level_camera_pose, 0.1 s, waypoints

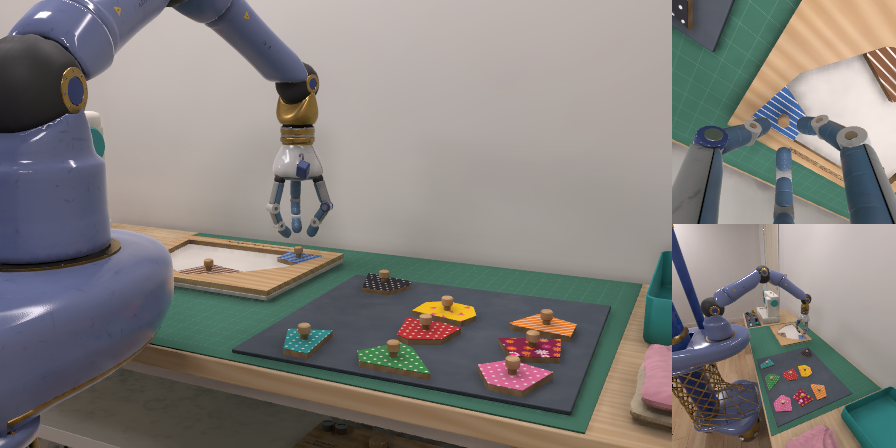R -69 273 1288, -1 100 -1, -93 -1 37, 33, tips 0 -25 147, 21 12 147, -22 12 146. Base. Camera 346, 0 20 98, 100 1 0
R483568572499600499407499537033t500500500i500500500m500500500 B500500500

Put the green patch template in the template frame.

R488566560499600501407499536034
